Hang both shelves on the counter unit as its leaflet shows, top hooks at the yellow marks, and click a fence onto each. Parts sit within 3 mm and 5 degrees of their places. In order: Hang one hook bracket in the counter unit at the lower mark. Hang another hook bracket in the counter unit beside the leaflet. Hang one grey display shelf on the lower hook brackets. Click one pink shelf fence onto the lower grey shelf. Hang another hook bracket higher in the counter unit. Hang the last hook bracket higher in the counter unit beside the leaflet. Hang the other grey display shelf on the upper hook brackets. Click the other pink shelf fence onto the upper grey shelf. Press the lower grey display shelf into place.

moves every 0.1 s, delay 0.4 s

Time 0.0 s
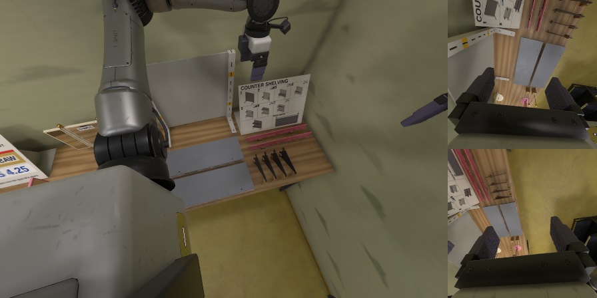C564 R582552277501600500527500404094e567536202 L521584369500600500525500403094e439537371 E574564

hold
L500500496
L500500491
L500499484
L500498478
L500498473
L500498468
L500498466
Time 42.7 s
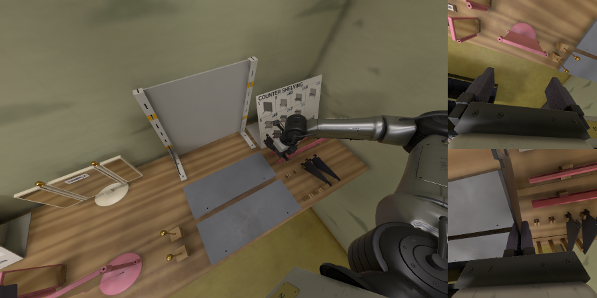C558 R558648342499600501588500547003e630574311 L404583221500600500582500557094e397520142 E465558

R480505532
R482505530
R485503527
R490502522
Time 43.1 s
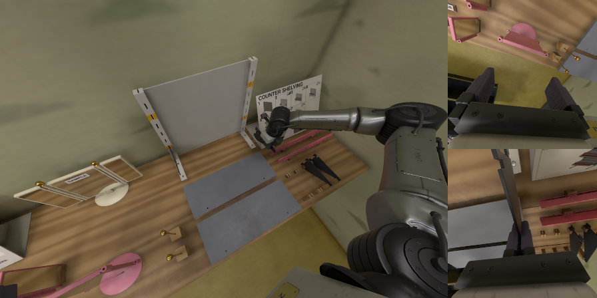C558 R549649352499600501588500547003e618576320 L404583222500600500582500557094e397520142 E465558

R493502515
R496501508
hold
hold
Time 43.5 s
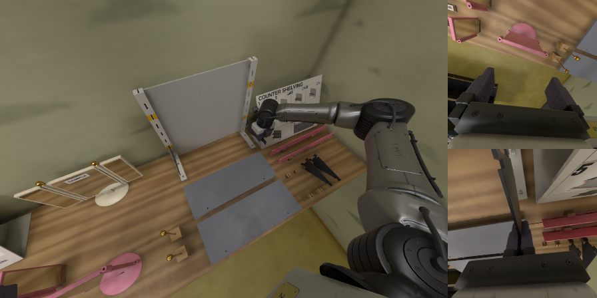C558 R541651366499600501588500547003e609579325 L404583222500600500582500557094e397520142 E465558

hold
hold
R501500501
R501501502
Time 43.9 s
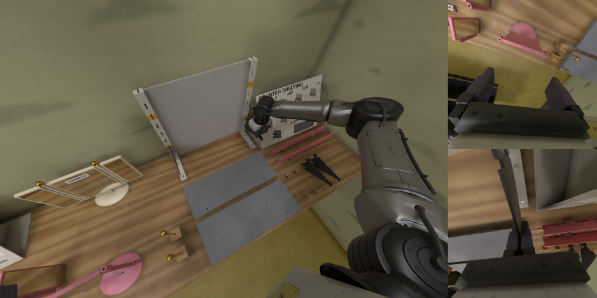C558 R540652368499600501588500547003e607579326 L404583221500600500582500557094e397520142 E465558

R501501504
R500501504
R500500504
R499500504
R499499504
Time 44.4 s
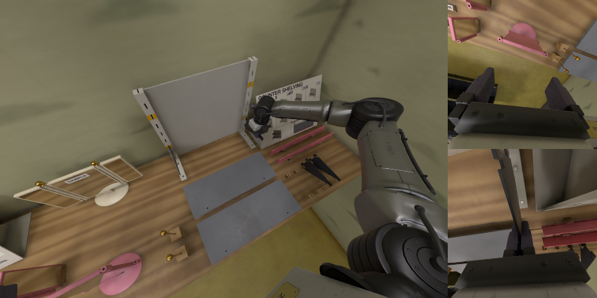C558 R541652368499600501588500547003e607579326 L404583221500600500582500557094e397520142 E465558

R498499503
R499500502
R499500502
R499500503
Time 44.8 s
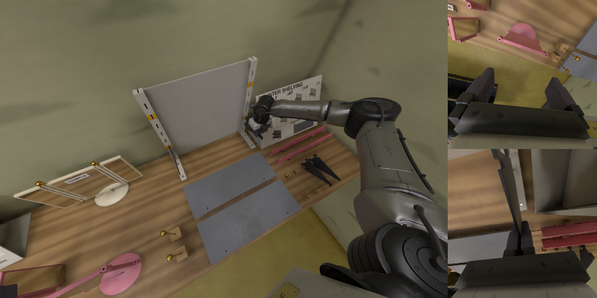C558 R540653370499600501588500547003e606579327 L404583221500600500582500557094e397520142 E465558

R499499504
R500499501
hold
hold
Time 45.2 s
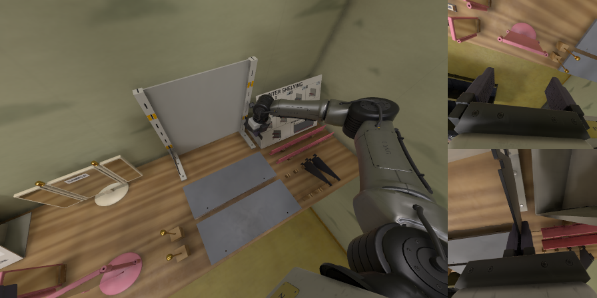C558 R540653371500600501588500547003e605580327 L405583221500600500582500557094e397520142 E465558

R499499501
hold
hold
hold
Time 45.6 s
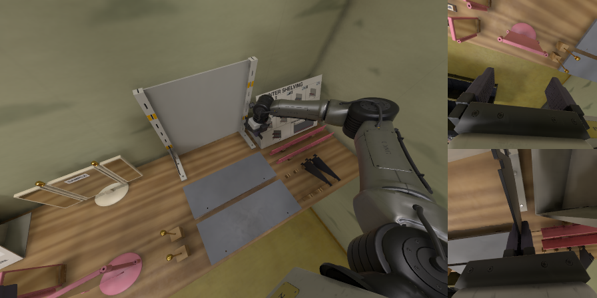C558 R540653370499600501588500547003e605580327 L404583221500600500582500557094e397520142 E465558

R499498500
hold
R499499500
R499499499
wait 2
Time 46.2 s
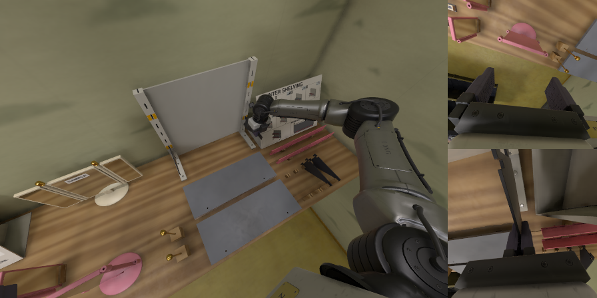C558 R540652370499600501588500547003e605579327 L404583222500600500582500557094e397520142 E465558

hold
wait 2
R500499501
R500499502
R499499502
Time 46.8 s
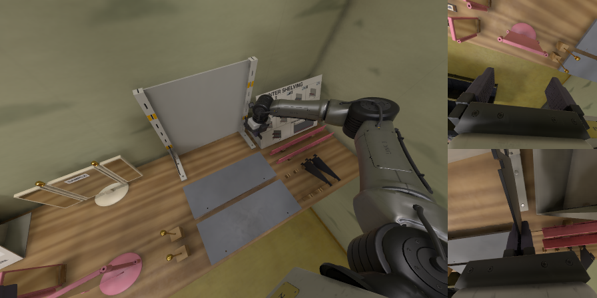C558 R540652370499600501588500547003e605579327 L404583221500600500582500557094e397520142 E465558

R499499502
R499499502
R499499502
R499499502
R499499502
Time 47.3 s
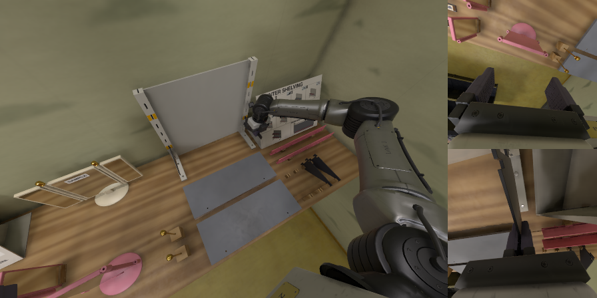C558 R539652371499600501588500547003e605580327 L404583221500600500582500557094e397520142 E465558

R499500502
R498499503
hold
R499500502
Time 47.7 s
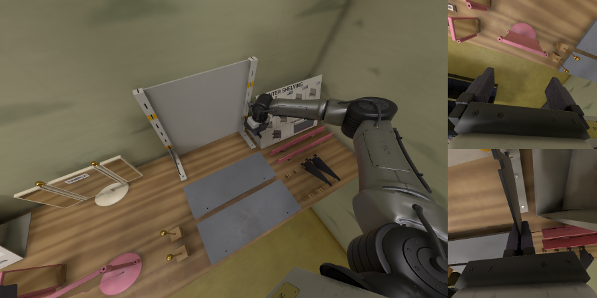C558 R539652372499600501588500547003e604580327 L404583221500600500582500557094e397520142 E465558

hold
hold
hold
hold
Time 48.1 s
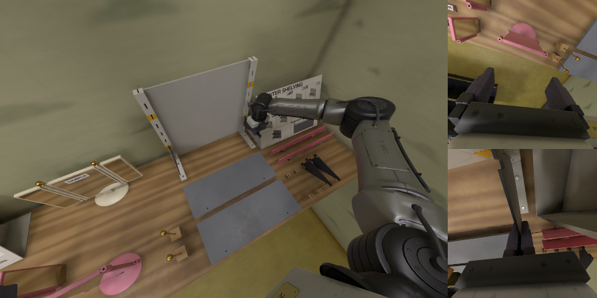C558 R539652372499600501588500547003e603580328 L404583221500600500582500557094e397520142 E465558

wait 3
R499501501
R499502501
R499502501
R499502501
R499503501
R499504501
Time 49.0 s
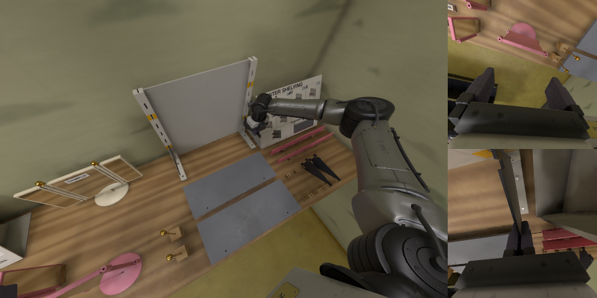C558 R538653372499600501588500547003e603580328 L404583221500600500582500557094e397520142 E465558

R499504501
R499499501499500500500
hold
hold
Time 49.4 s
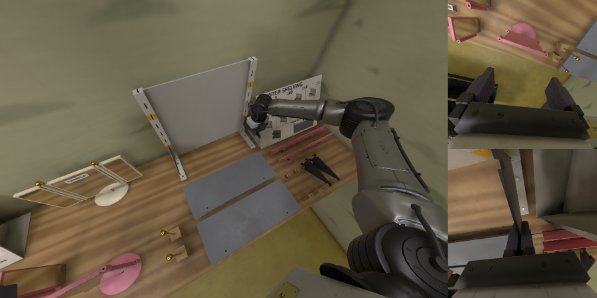C558 R538653372499600503588500547003e603580328 L405583221500600500582500557094e397520142 E465558

hold
hold
hold
R499499501499500499500
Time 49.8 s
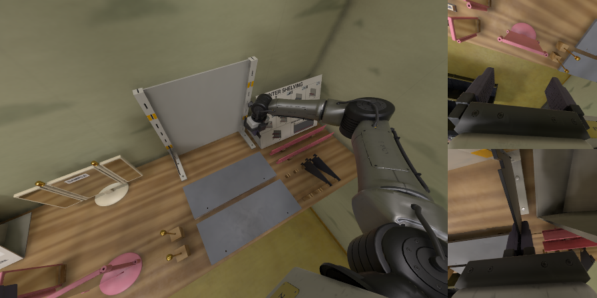C558 R538653372499600502589500547003e603580328 L405583221500600500582500557094e397520142 E465558

R499498501
R499498502
hold
hold
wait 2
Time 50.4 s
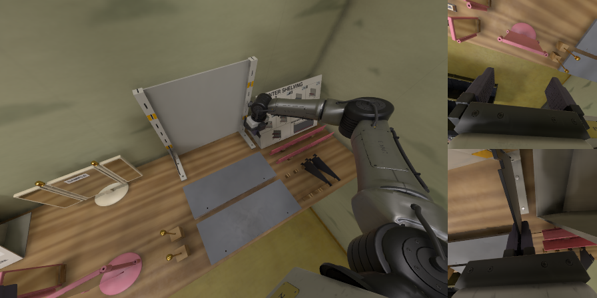C558 R538653372500600500589500546003e603580328 L404583221500600500582500557094e397520142 E465558

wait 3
R499500502
R500501502
R500502502
R499502502500500500500
R499501502
R499501502
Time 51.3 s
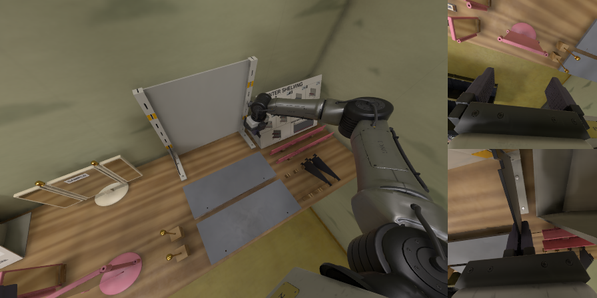C558 R538653372500600500588500547003e602580328 L404583221500600500582500557094e397520142 E465558

R500501502
R500502502
R500502502
R499502502
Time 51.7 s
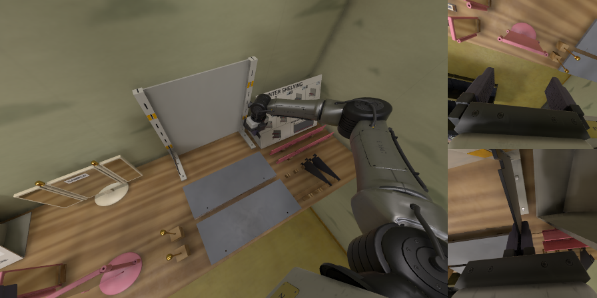C558 R538654372500600500588500547003e602581328 L404583221500600500582500557094e397520142 E465558

R499502502
hold
R499502502
hold
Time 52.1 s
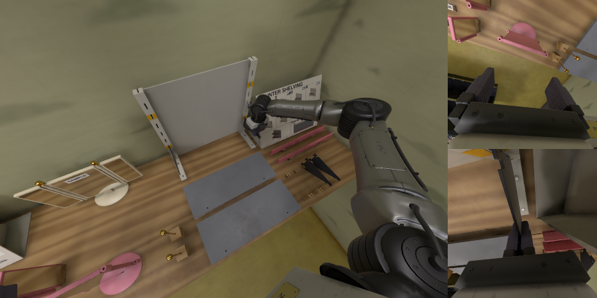C558 R538655372500600500588500547003e602581328 L404583221500600500582500557094e397520142 E465558

hold
hold
hold
hold
hold
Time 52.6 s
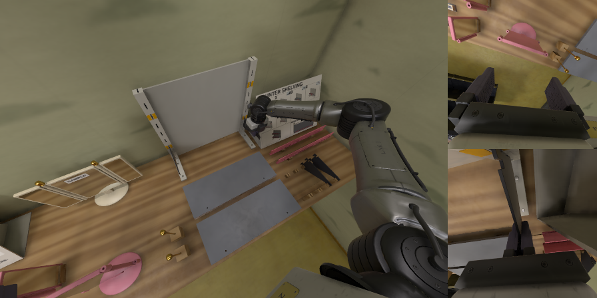C558 R538655372500600501588500547003e602581328 L404583221500600500582500557094e397520142 E465558

R500500501
R500500500
R500499500
R500499499
hold
R501500499
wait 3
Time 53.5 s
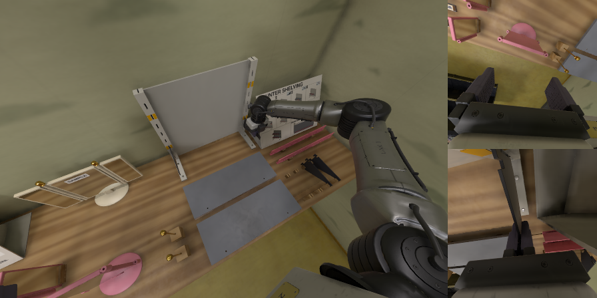C558 R539655372500600501589500546003e602581328 L404583222500600500582500557094e397520142 E465558

hold
hold
hold
R501500499499500500526
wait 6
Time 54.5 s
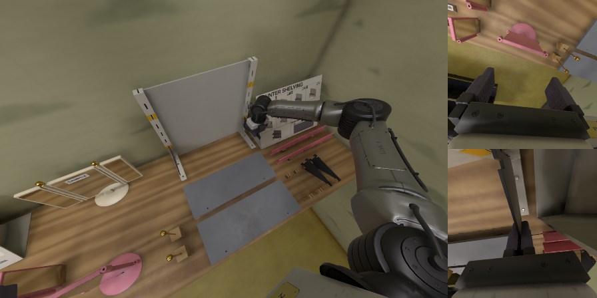C557 R539655372499600500588501547003e602581328 L404583222500600500582500557094e397520142 E465558

hold
hold
hold
R501495497
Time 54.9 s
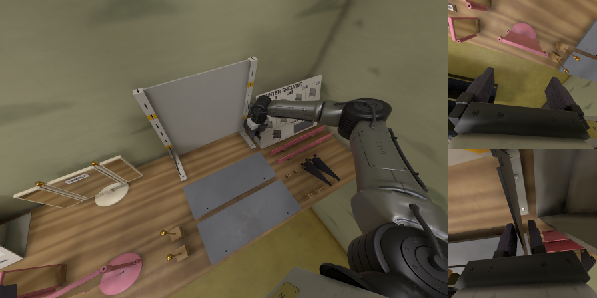C558 R539655372500600500588500547029e602581328 L404583222500600500582500557094e397520142 E465558

R503489492501500500500
R506483487
R508479483
R509476479
R510476475501499500500
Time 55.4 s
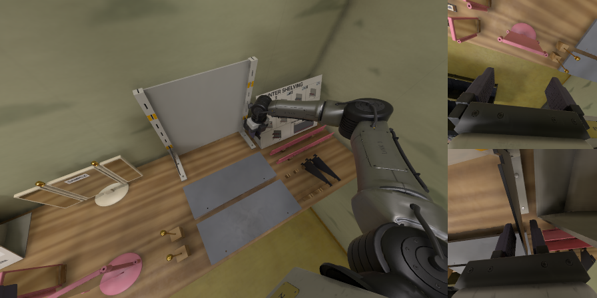C557 R539653370500600500588500547029e604580327 L404583222500600500582500557094e397520142 E465558

R509480471
R507484467500500500537
R505486466
R505487466
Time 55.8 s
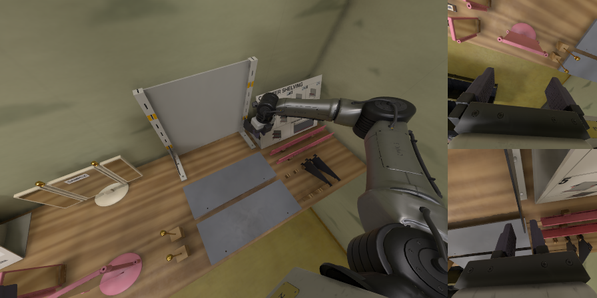C557 R543643362499600502588500547029e614576323 L404583222500600500582500557094e397520142 E465558

R505489465
R505491465499500500500
R504492467
R503492471
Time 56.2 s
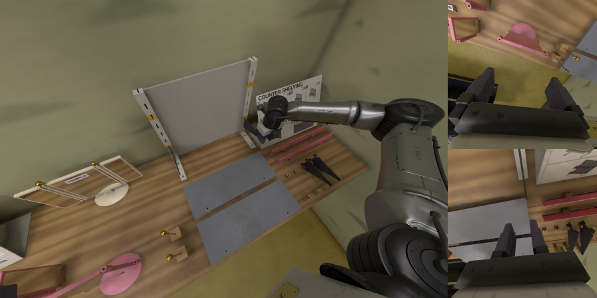C558 R546636347499600502588499547030e622574318 L404583221500600500582500557094e397520142 E465558

R502493477
R502495484
R502497492
R501499498
